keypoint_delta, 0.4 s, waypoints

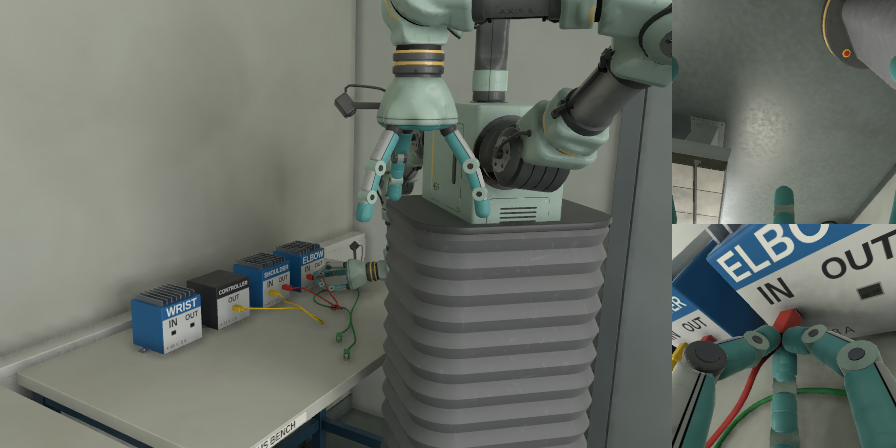R -46 580 1827, -97 17 15, 22 89 40, 3, tips 0 -12 149, 8 3 146, -6 4 146. L 96 142 753, 0 100 0, -19 0 98, 142, tips 0 82 147, 71 -41 147, -71 -41 147. Base. Camera 627, 0 22 98, 100 -1 0

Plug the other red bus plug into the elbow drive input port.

R501500498499495498500503501t500500497i504504500m502491493 L502500498500500501500501501 B500500500
